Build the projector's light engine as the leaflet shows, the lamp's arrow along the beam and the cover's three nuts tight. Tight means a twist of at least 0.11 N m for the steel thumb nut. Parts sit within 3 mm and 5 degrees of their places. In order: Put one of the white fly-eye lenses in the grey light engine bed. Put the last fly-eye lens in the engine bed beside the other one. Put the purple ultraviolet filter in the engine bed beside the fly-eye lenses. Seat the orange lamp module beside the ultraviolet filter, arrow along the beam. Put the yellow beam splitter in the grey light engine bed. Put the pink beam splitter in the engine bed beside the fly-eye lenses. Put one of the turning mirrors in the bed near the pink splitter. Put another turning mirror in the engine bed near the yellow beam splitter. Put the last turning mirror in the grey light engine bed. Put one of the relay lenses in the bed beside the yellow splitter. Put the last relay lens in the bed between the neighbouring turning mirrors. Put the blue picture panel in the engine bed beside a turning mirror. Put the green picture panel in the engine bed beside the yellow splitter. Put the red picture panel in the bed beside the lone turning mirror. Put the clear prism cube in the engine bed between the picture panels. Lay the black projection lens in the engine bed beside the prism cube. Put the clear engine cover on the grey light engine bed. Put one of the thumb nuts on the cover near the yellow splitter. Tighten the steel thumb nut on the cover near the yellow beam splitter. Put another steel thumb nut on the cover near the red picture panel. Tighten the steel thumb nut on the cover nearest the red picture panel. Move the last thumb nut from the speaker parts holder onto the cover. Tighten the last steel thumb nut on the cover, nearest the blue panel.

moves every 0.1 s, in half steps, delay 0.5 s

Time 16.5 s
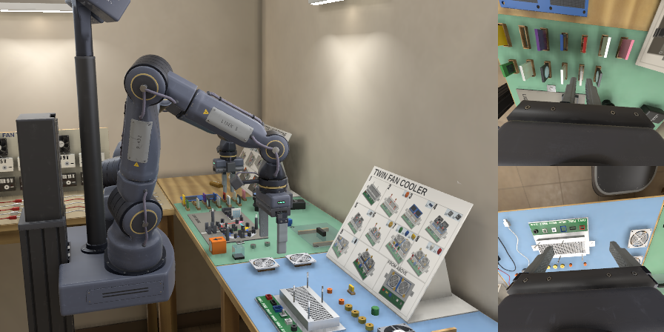C512 R511614556500600500469500595110e443517550 L478638764500600500595500530018e417542731

L499526497503498499500
L499536497
L499532497
L498522499
L498508499500500500482
hold
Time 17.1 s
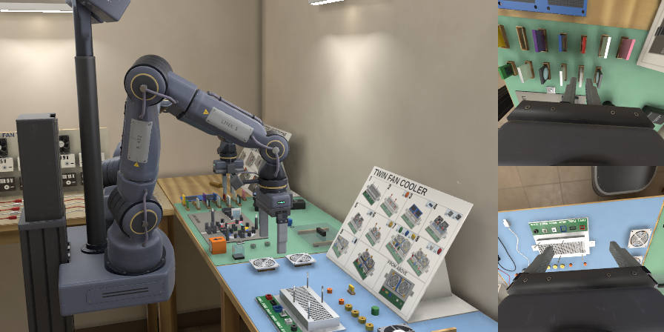C512 R511614556500600500469500595110e443517550 L478639764500600500595500530018e417543731

hold
L498498499
hold
hold
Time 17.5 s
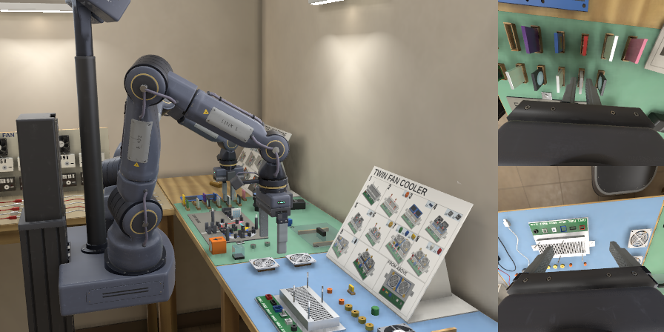C512 R511614556500600500469500595110e443517550 L478646764500600501595500531018e419545732

L498494499
L499480497
L499460497
L499432497500498500500
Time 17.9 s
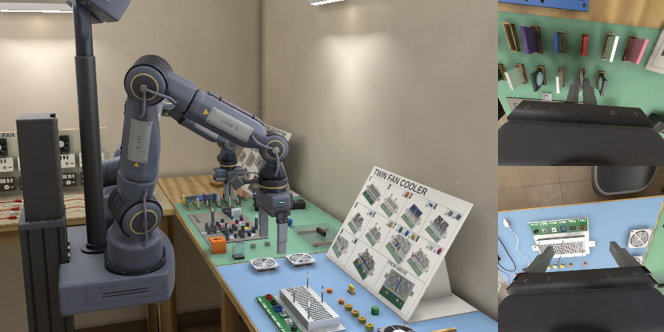C512 R511614556500600500469500595110e443517550 L478646764500600501595500530005e419545733

L500414494500492500500
L504424472500470500500
L508450450500446500500
L508478437498432499500
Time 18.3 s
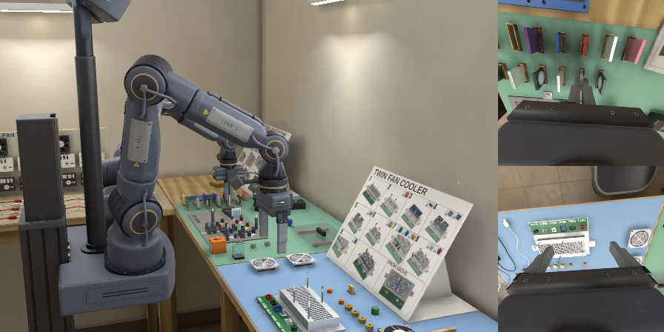C512 R511614556500600500469500595110e443517550 L478644764500600501595500531004e418545732

L509490435498428499500
L510498433500426500500
L512498434500426500500e506482477
L509500435500428500500e505486481
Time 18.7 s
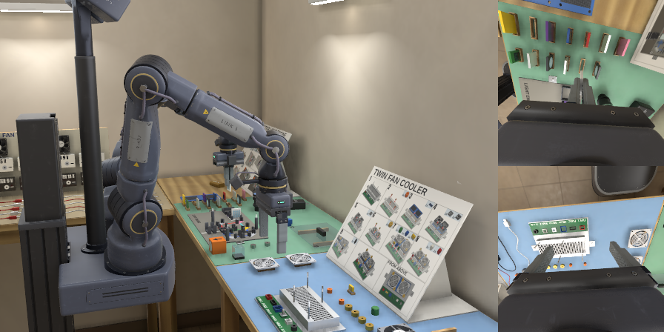C512 R511614556500600500469500595110e443517550 L478629760500600501590500544004e415538727

L508498437498428499500
L510498433498426499500
L512498434500426500500
L510504440500432500500
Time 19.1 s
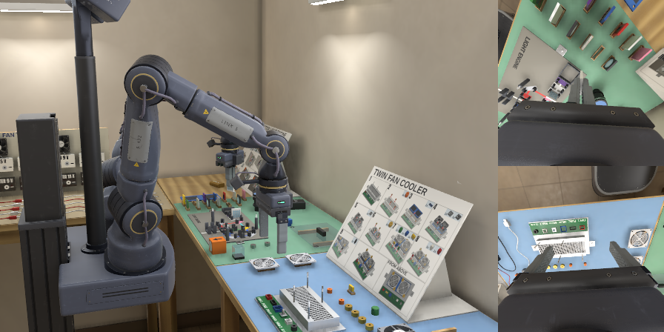C512 R511614556500600500469500595110e443517550 L480627747500600501557499582004e416532720

L507512447500440500500
L505534463500458500500
L502554477500474500500
L500556489
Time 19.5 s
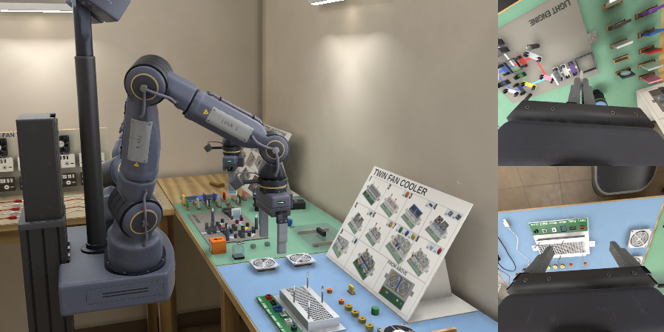C512 R511614556500600500469500595110e443517550 L483627732500600500503500600004e418528714

L499542497
L498526499
hold
hold
